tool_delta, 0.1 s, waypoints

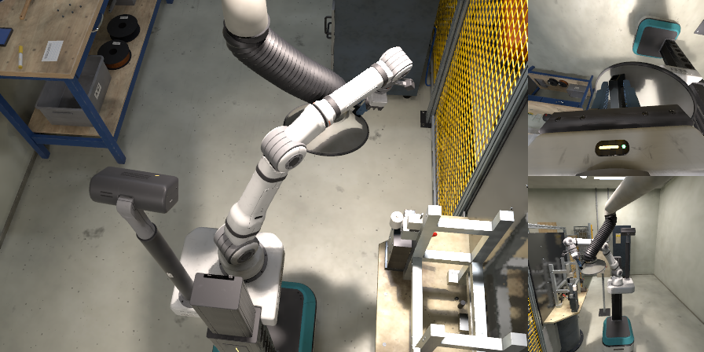R 161 1320 974, -36 93 10, 7 13 -99, 26. Camera 1944, -8 87 49, 100 10 0

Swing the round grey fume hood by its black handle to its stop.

R506495505503501501474
